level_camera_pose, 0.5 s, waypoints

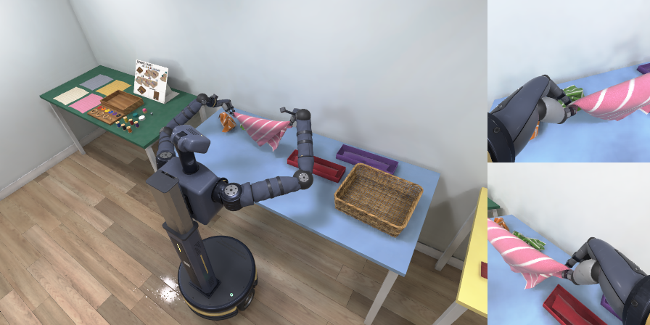R 162 1005 1358, -29 91 30, 29 -22 93, 0, tips 13 39 126, 16 53 126, 6 45 63, -11 43 56, -22 42 51. L -178 1077 1606, 52 82 -25, -58 12 -81, 0, tips 15 -40 125, 16 -53 126, 7 -45 63, -10 -43 56, -22 -42 51. Base. Camera 1336, -7 69 72, 99 10 0
R541751590471591530529478593000t500500500i500500500m500500500r500500500l500500500 L455769652552582475442512419000t500500500i500500500m500500500r500500500l500500500 B500500500

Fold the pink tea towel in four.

R546763597470589534544481588000t503515495i502486495m500499501l501499500 L460765659550585482442517420000t501487495i502514495
